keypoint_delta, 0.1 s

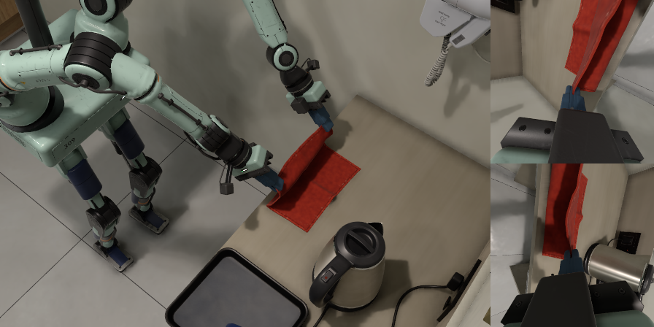R 79 1170 699, 67 73 -14, 71 -69 -15, 2. L 211 1168 874, 54 76 -36, -64 64 42, 2. Camera 2010, 0 84 54, 100 0 0

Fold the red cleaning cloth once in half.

R520536490499500494493507494 L518539485502497498496503502
